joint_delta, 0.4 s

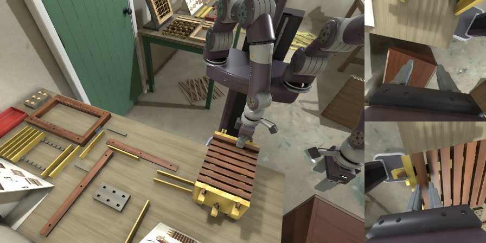R joints -44 25 40 87 -10 24 136, 363 78 189, 11 0 -99, 99 12 11, 20. L joints 25 30 15 100 0 35 73, 424 355 254, 0 0 -100, -99 -13 0, 60. Torso joints 830. Base. Camera 894 77 845, -58 -31 -75, -49 87 2

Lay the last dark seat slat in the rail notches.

R501503503500497494502480 B500500500
